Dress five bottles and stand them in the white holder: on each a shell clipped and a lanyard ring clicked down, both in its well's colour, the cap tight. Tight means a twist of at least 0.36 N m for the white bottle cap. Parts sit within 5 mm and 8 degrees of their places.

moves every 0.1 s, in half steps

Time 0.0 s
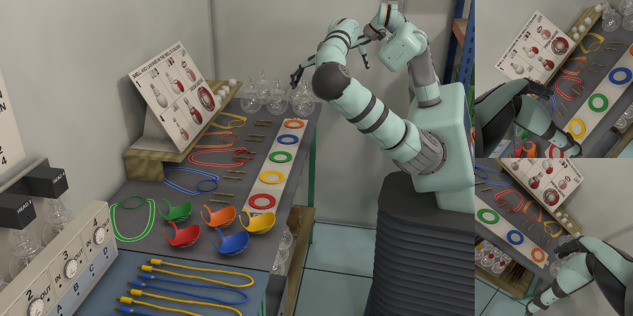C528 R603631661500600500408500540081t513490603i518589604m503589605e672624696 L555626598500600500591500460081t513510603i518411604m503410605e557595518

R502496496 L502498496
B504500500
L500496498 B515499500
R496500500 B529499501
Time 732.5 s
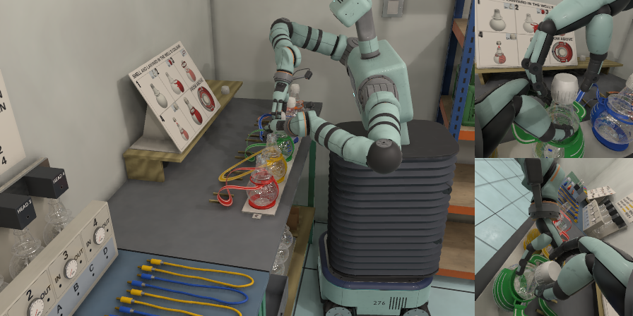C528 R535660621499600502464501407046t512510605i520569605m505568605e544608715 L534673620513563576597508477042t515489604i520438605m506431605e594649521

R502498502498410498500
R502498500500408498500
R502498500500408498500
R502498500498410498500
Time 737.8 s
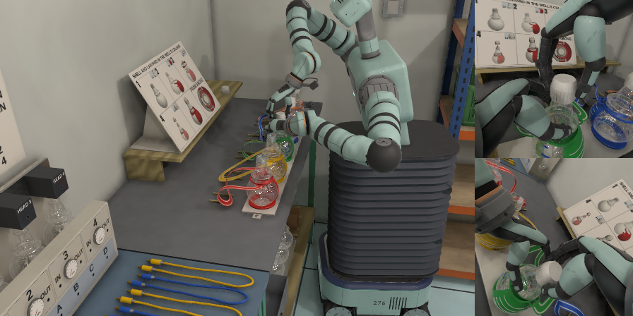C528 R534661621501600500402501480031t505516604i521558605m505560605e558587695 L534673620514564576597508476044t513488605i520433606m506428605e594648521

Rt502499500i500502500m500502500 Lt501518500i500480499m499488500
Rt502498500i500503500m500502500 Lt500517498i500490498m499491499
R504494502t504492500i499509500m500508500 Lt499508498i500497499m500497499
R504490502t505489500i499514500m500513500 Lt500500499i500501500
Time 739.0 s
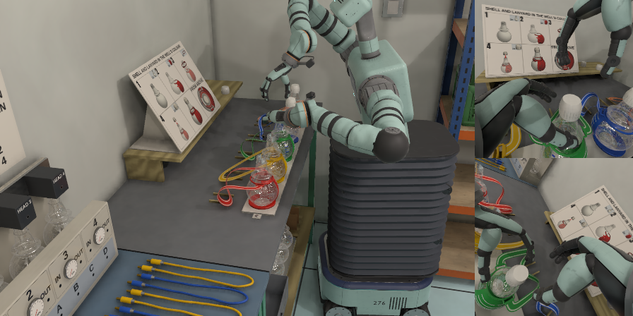C528 R531645627500600500402500480056t512505604i520573605m505573605e561581705 L533663616513564576597509477070t513502605i520419605m505419605e597640520

R457484608500498500500 L494446498500506500500
R455492617 L488442501500510500500
R454498619 L478448499500512500500
R457500618502498500500 L472456492500510500500
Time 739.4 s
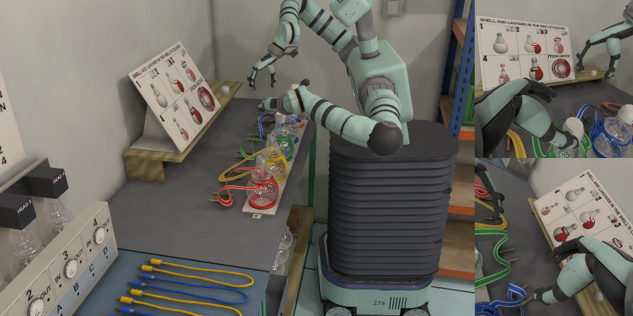C528 R520643655500600499402500479056t512505604i520573605m505573605e560584730 L529650615519564575595508469070t513502605i520419605m505419605e594636521

R457502618 L480466493500510500500
R457502618 L490474495500512500500
R455502617 L498484498500508500500
R453502615500498502500
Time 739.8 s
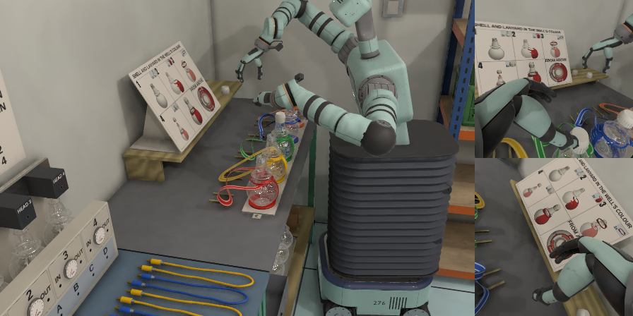C528 R509644681500600499402500478056t512505604i520573605m505573605e565593752 L527646613524564573593508463070t513502605i520419605m505419605e590636522

R453504615
R453504615502498500500
R451504613
R449508611
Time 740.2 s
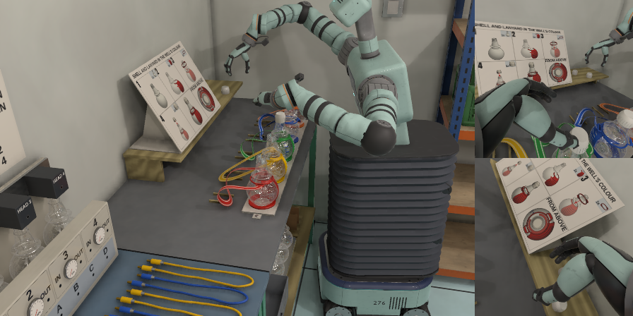C528 R499645704500600499403500476056t512505604i520573605m505573605e572602765 L527646614524564573593508463070t513502605i520419605m505419605e590636522

R451510603
R454512593502500502500
R457516583502498502500
R461520572502498500500e492516501
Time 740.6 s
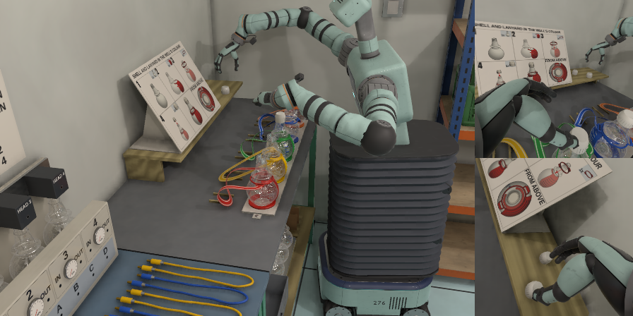C528 R487650727500600500403500475056t512505604i520573605m505573605e574608770 L527646614524564573593508463070t513502605i520419605m505419605e590636522

R471530552
R482540533500502500500
R493540516
R500534504502500500500
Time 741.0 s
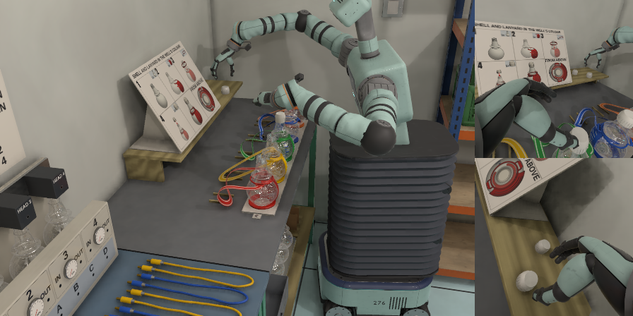C528 R483658733501600500403501476056t512505604i520573605m505573605e573612771 L527646614524564573593508463070t513502605i520419605m505419605e590636522

R502520500
R502504498500500500500
hold
hold
L502496500
